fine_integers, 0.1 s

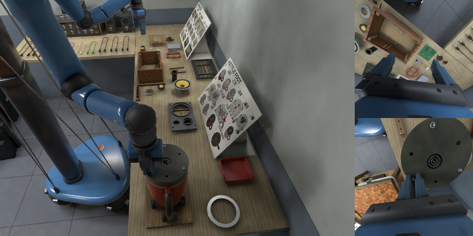R 290 -631 232, 0 0 -100, 94 -33 0, 14. L 520 309 270, 0 0 -100, -16 99 0, 94. Base. Camera 229 -1019 841, 27 66 -70, 93 -38 0
29007,-63064,23191,25640,18135,-28,1378,52045,30912,27013,2508,-31308,10,9400,0,0,0

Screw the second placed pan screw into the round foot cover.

29040,-63080,23169,20281,23976,-24,1384,52060,30886,27013,2508,-31307,8,9400,-5,-5,-4
